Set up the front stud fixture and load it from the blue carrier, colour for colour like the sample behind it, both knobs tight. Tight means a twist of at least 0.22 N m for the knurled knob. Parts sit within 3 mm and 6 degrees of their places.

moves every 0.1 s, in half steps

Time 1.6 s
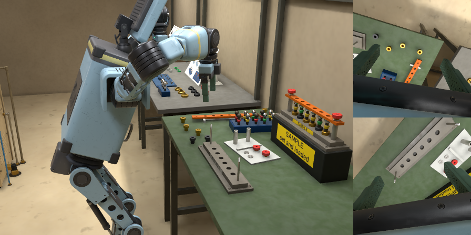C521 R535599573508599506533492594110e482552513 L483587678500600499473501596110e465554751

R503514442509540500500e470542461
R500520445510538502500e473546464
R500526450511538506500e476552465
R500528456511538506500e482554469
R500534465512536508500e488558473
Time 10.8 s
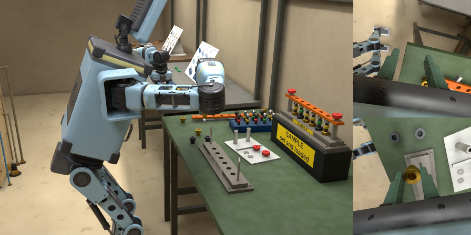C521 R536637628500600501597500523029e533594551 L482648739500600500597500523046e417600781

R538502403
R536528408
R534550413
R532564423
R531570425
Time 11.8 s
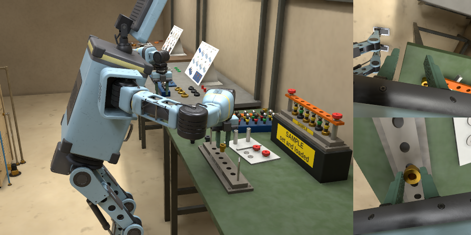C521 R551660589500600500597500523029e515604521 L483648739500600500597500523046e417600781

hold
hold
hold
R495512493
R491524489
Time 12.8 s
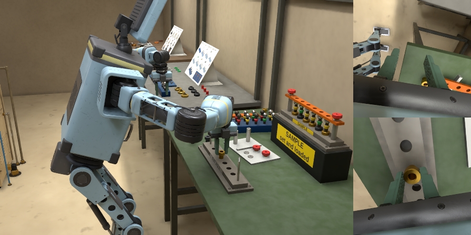C521 R550667587500600500597500523029e514606519 L482648739500600500597500523046e417600781

R500528500e500502500
R501518502
R501504502502500499500
hold
hold
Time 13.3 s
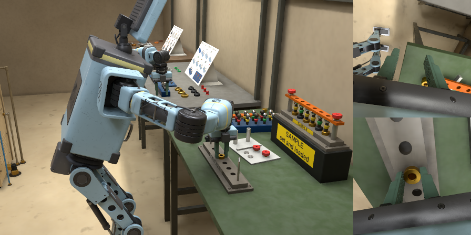C521 R550671587500600500597500523029e514606519 L483648739500600500597500523046e417600781

hold
hold
R501498502500500500515
hold
hold
hold
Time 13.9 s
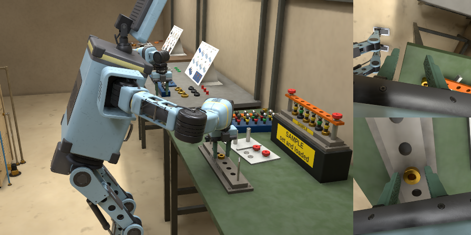C521 R550671587500600500597500523044e514606520 L482648739500600500597500523046e417600781

R499486498500500500494
R500458500
R510446522
R526456559
R540472587
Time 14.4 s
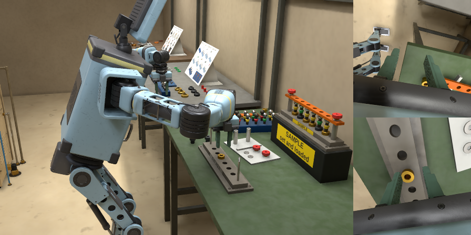C521 R552661593500600501597500523038e518604524 L482648739500600500597500523046e417600781

R545484598
R545486598
R543486599e549492597
R545486598
R545486598
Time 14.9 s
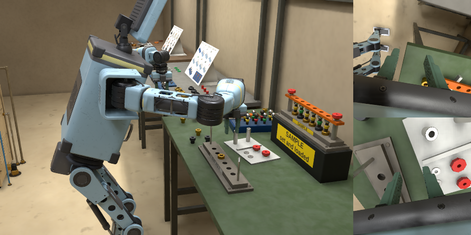C521 R566657622499600500597501523038e532603550 L482648739500600500597500523046e417600781

R539490588
R532490573
R522494545
R511498519
hold
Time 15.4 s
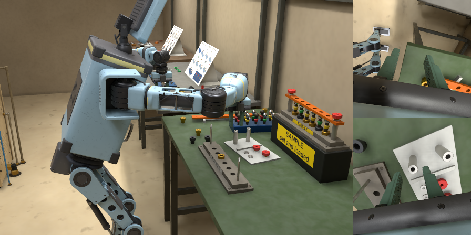C521 R572655635499600500597500523038e536602567 L483648739500600500597500523046e417600781

hold
R500500500
R502514499
R504538498
R503554497
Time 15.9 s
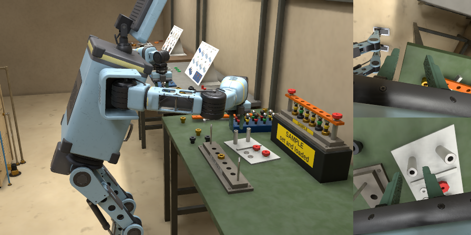C521 R573661635500600500597500523038e536604567 L482648739500600500597500523046e417600781

R501552497
R500538500
R500518500
R500504500
hold
R500500500500500500462
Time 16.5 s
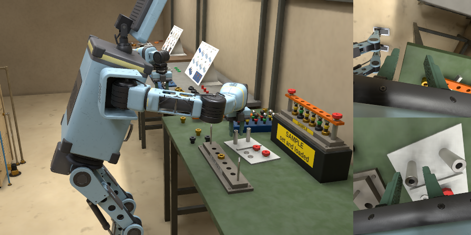C521 R573667635500600500597500523038e536608567 L482648739500600500597500523046e417600781

hold
hold
hold
hold
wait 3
R500474500
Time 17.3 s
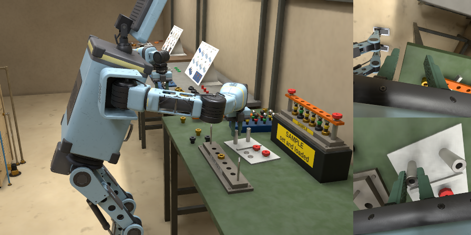C521 R573667635500600500597500523019e536608567 L483648739500600500597500523046e417600781

R497446499
R485428491
R467424480
R450422472
R442424468
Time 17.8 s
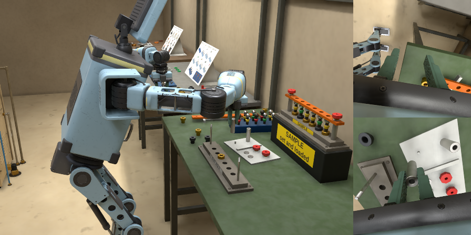C521 R566650631500600501597500523019e535601561 L483648739500600500597500523046e417600781

R439428466
R438430464e488464453
R433434462
R430446461498500501500
R442474467
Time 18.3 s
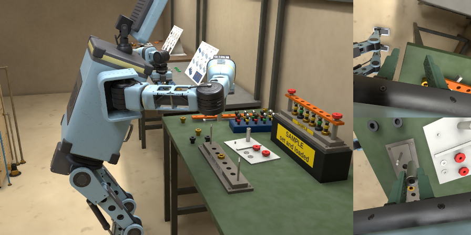C521 R549632622501600501597499523019e532592548 L482648739500600500597500523046e417601781

R454502474
R474508485
R491502495
hold
hold
hold
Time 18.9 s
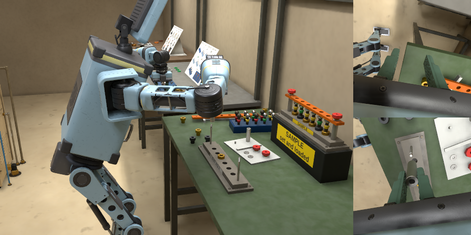C521 R543632618500600500597500523019e530593544 L483648739500600500597500523046e417601781

R497510512
R495518524
R497520519
R500516509
R499516503
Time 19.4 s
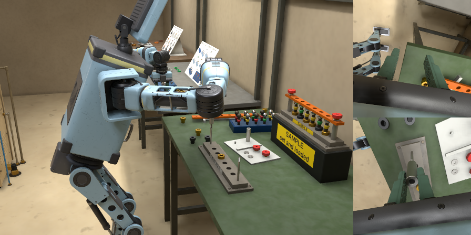C521 R542636622500600500597500523019e531595547 L483648739500600500597500523046e417601781

R498514501
R500516500
R500520500
R500534500
R500552500
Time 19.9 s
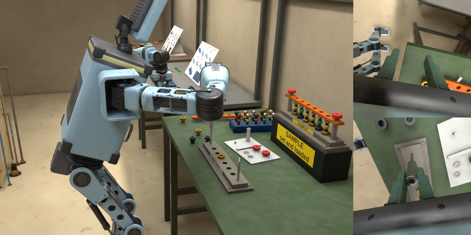C521 R542642622500600500597500523019e531598546 L483648739500600500597500523046e417601781

R500568500
R500574500e496528495
R500566500
R501554502
R499532503
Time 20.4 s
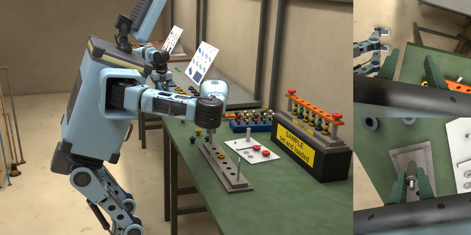C521 R542660622500600500597500523019e531605545 L482648739500600500597500523046e417600781

hold
hold
hold
R501500502501500502516
hold
R498498501500500500500
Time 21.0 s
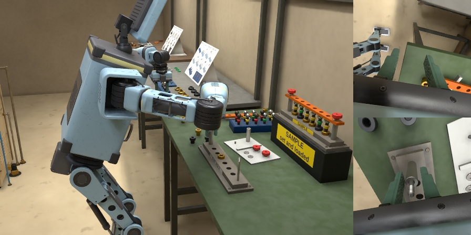C521 R542661622500600500597500523035e530606545 L482648739500600500597500523046e417600781

hold
R500484500
R502456499
R500430500500500500511
R500414500
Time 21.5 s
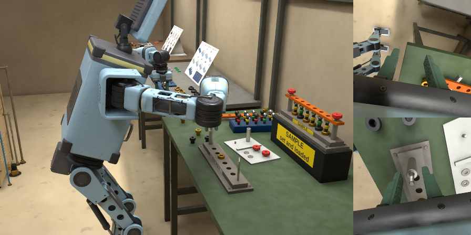C521 R542655622500600501597500523035e531602545 L483648739500600500597500523046e417600781

R494428520
R485466557
R480506583e524496579
R477536593e521510589
R477554591e516522587
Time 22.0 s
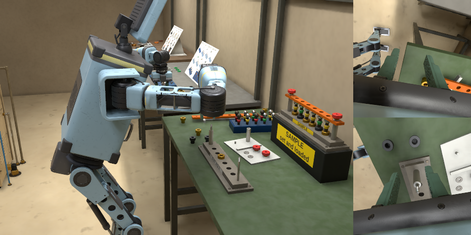C521 R538646637500600500597500523046e535599561 L483648739500600500597500523046e417600781

R478562588
R479562588
R478562588
R479558581
R483548566
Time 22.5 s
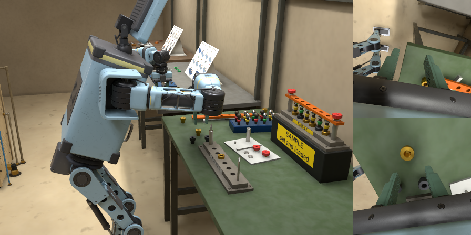C521 R532663661499600500597501523046e536607584 L483648739500600500597500523046e417601781

R489532544
hold
R499502503
hold
hold
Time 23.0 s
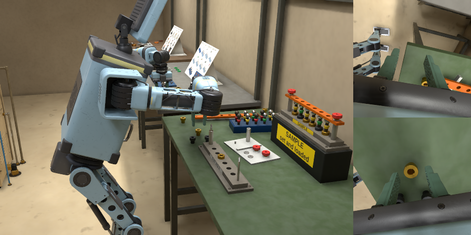C521 R531667667500600500597500523046e535610589 L483648739500600500597500523046e417601781

R499516494
R496530486
R497536488
R500532496
R500520500
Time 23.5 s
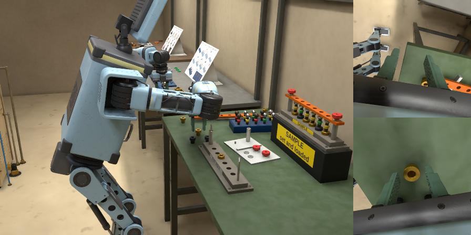C521 R531674665500600500597500523046e535613587 L482648739500600500597500523046e417601781

hold
R500500500
R500500500500500500460
R500500500500500500460
R500500500500500500460
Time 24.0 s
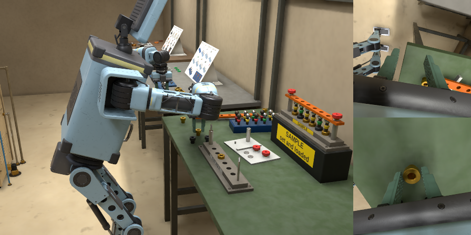C521 R530675665500600500597500523034e535614588 L482648739500600500597500523046e417601781

hold
hold
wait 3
R502472495
R503444486
R510428463
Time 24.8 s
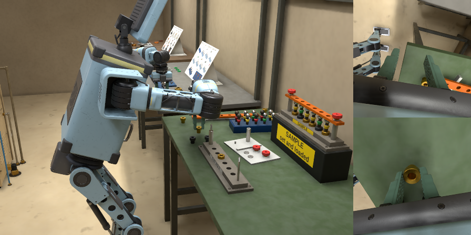C521 R531669663500600501597500523029e536611586 L483648739500600500597500523046e417601781

R515428439
R520428426
R521430423
R521430423
R519430424
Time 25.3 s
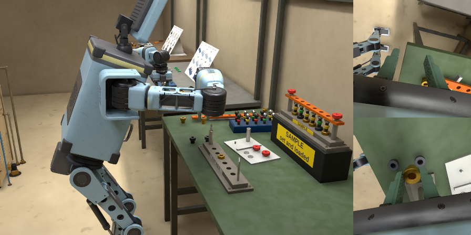C521 R536650645500600501597500523029e536601567 L483648739500600500597500523046e417601781

R520434421
R523440418e483466422
R524458411e477474418
R525478408
R523514413
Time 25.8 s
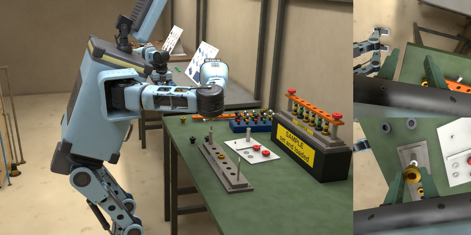C521 R542637622500600501597500523029e531595546 L482648739500600500597500523046e417601781

R520548430
R513578455
R507590477
R504584489
R502564495
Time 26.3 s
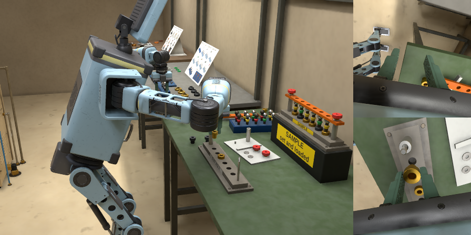C521 R545656610499600500597500523029e526604535 L483648739500600500597500523046e417601781

R501536497
hold
hold
hold
hold
R499512498
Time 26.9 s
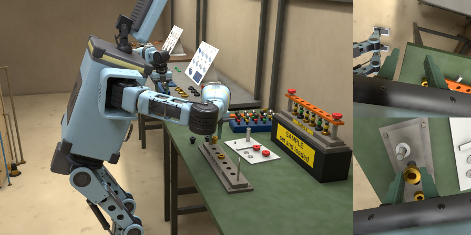C521 R545660610500600500597500523029e526606535 L483648739500600500597500523046e417601781

R499526498
R499528498
R500522500e499502498
R500520500
R500518500
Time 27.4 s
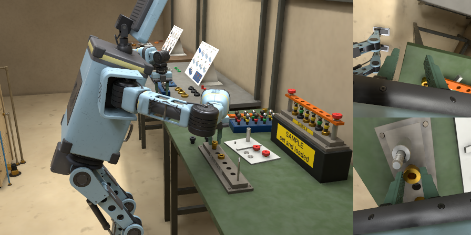C521 R545667610500600500597500523029e525608535 L483648739500600500597500523046e417601781

R500522500
R500526500
R500516500
hold
hold
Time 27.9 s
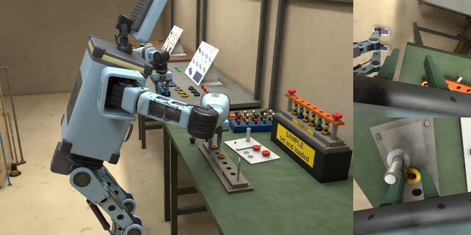C521 R545671609500600500597500523029e525610535 L483648739500600500597500523046e417601781

R500500500502500499515
hold
hold
hold
R500494500
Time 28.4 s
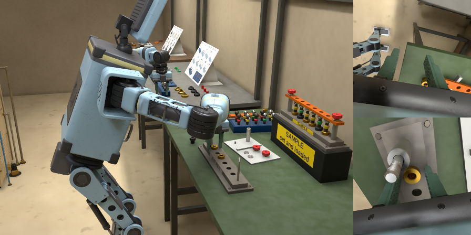C521 R545671609500600501597500523044e525610535 L483648739500600500597500523046e417601781

R500470500
R501442502
R499418507498500501503
R496404517
R495402533
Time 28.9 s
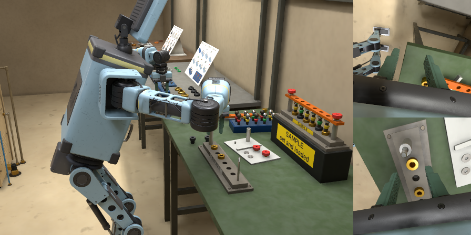C521 R545651612500600500597500523047e526603536 L483648739500600500597500523046e417601781

R494414546e525456546
R491448569
R488488588
R489534590
R494564575
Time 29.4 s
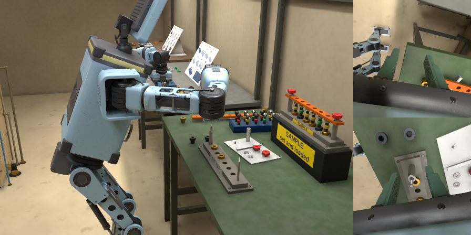C521 R542647632499600500597501523047e534599554 L482648739500600500597500523046e417601781

R493584560
R494590551
R494580542
R497560532
R499534518
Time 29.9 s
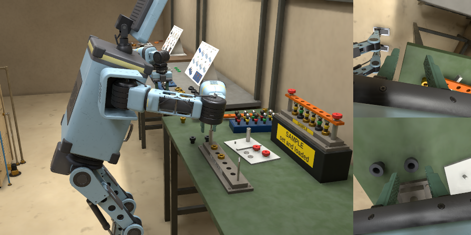C521 R541666643500600500597500523047e536609566 L483648739500600500597500523046e417601781

hold
hold
hold
hold
R500516500
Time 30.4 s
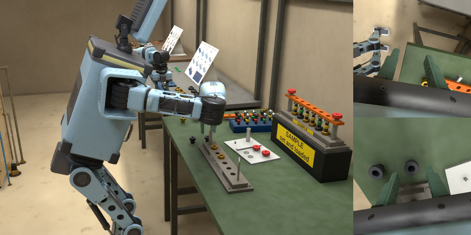C521 R541667644500600500597500523047e536610567 L483648739500600500597500523046e417601781

R497530499
R497536499
R500532500
R500520500
hold
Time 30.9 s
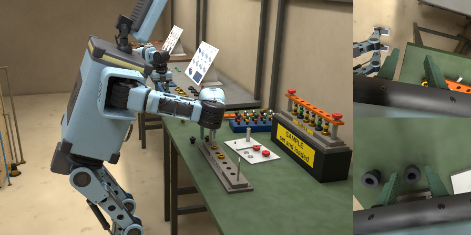C521 R541675644500600500597500523047e535614567 L483648739500600500597500523046e417601781

hold
R500498500500500500460
R500500500500500500460
R500500500500500500460
R500500500500500500468
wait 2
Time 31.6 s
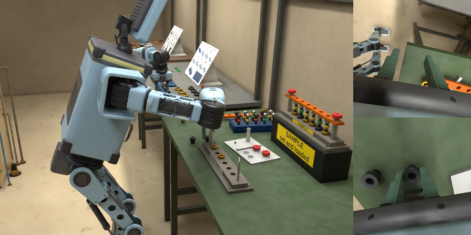C521 R541675644500600500597500523028e535614567 L483648739500600500597500523046e417601781

R501470497e503478497
R501438493
R503414481
R503408468
R505400461
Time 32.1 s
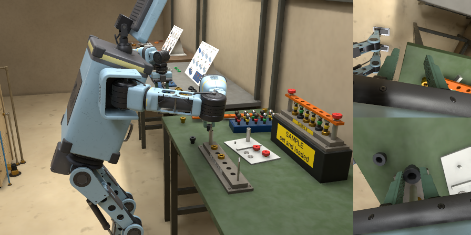C521 R541658640500600501597500523028e536605563 L483648739500600500597500523046e417600781

R505404456
R508410448
R511422436
R514456417
R515490404e469494413
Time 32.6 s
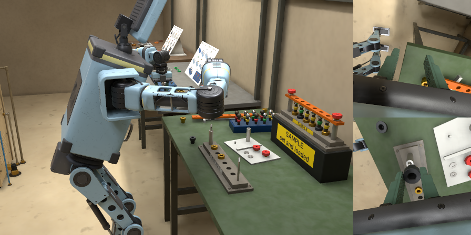C521 R544637624500600501597500523028e532596549 L482648739500600500597500523046e417600781

R514528407e463510416
R514554417e462524423
R513574429e463530435
R510584439
R509574455
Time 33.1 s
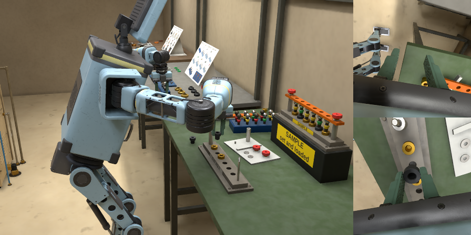C521 R547654601500600500597500523028e522602529 L483648739500600500597500523046e417600781

R503562472
R501532488
hold
hold
hold
R500514500
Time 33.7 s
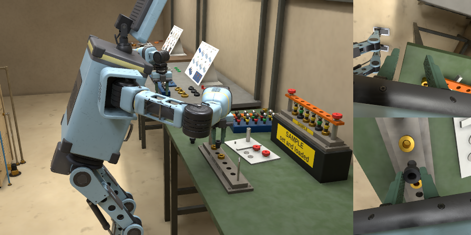C521 R547660598500600500597500523028e520605526 L483648739500600500597500523046e417600781

R499528498
R499530498
R502520499502500499500
R500518500
R500520500
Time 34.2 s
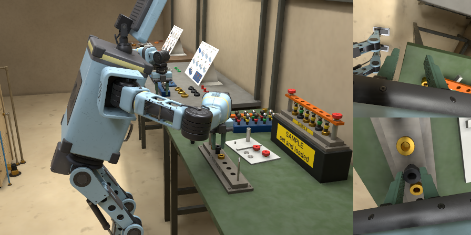C521 R547667598500600501597500523028e519607526 L483648739500600500597500523046e417600781

R500522500
R500524500
R500516500
hold
hold
